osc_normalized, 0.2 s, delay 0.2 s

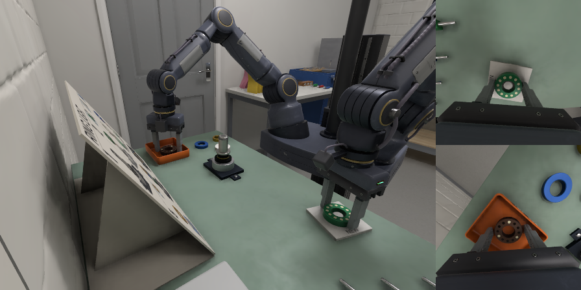R 526 -320 898, 0 -1 -100, -60 80 -1, 68. L 439 202 902, 0 0 -100, -35 -94 0, 57. Base. Camera 875 302 1223, -62 -67 -41, -73 68 0

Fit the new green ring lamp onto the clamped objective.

[-0.001, 0.002, 0.063, 0.014, 0.005, 0.014, -0.23, -0.001, 0.003, 0.039, 0.000, 0.000, 0.000, 0.07, 0.000, 0.000, 0.000]
